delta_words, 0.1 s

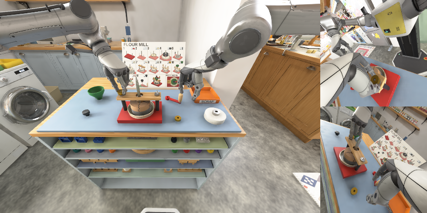R 107 227 357, 0 100 0, -56 0 83, 27, tips 14 20 134, 16 81 136, 7 47 80, -11 43 71. L -169 237 396, 1 100 0, -85 1 52, 13, tips 15 -30 134, 17 -70 135, 7 -48 68, -11 -47 60. Camera 381, 0 63 77, 100 0 0

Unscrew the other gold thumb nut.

R right 0 open 1t500500500i500500500m500500500r500500499 L right 0 ccw 2 close 13t501488497i501512496m500500500r500500500
